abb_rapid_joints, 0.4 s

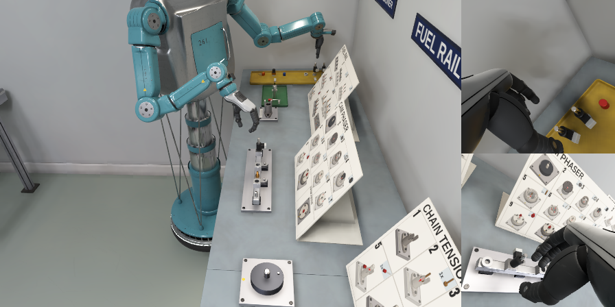R joints 10 23 -28 127 5 -92 35, 399 -170 1024, 0 0 -100, 100 0 0, 37, tips 15 21 124, 21 73 125, 4 73 125. L joints 11 35 34 77 -12 -93 68, 286 702 994, 0 -1 -100, 35 -94 1, 45, tips 15 -5 125, 15 -87 126, 7 -44 75. Torso joints 472. Base. Camera 1034 -1084 1704, -50 64 -58, 81 58 -6
T_ROB_R: MoveAbsJ [10.5,22.9,-27.8,127.5,4.9,-91.6,35.4], vmax, fine, tool0;
T_ROB_R: g_MoveTo 36.5;
T_ROB_R: Set_thumb [15.4,21.1,123.9];
T_ROB_R: Set_index [21.0,72.6,125.1];
T_ROB_R: Set_middle [4.1,72.6,125.3];
T_ROB_L: MoveAbsJ [11.5,35.1,34.1,76.9,-12.0,-93.1,67.8], vmax, fine, tool0;
T_ROB_L: g_MoveTo 45.1;
T_ROB_L: Set_thumb [15.3,-5.4,124.8];
T_ROB_L: Set_index [14.9,-87.4,125.5];
T_ROB_L: Set_middle [6.5,-43.6,74.5];
Set_torso [472.1];
Set_base [0.0,0.0,0.0];

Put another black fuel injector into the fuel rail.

T_ROB_R: MoveAbsJ [10.4,23.0,-27.7,127.5,4.9,-91.6,35.4], vmax, fine, tool0;
T_ROB_R: g_MoveTo 36.8;
T_ROB_R: Set_thumb [15.5,20.8,123.9];
T_ROB_R: Set_index [21.0,72.7,125.1];
T_ROB_R: Set_middle [4.1,72.8,125.3];
T_ROB_L: MoveAbsJ [25.3,36.6,27.4,56.5,-18.8,-88.2,78.2], vmax, fine, tool0;
T_ROB_L: g_MoveTo 45.2;
T_ROB_L: Set_index [15.8,-87.4,125.4];
T_ROB_L: Set_middle [6.5,-43.6,73.8];
Set_base [0.1,-0.2,0.0];
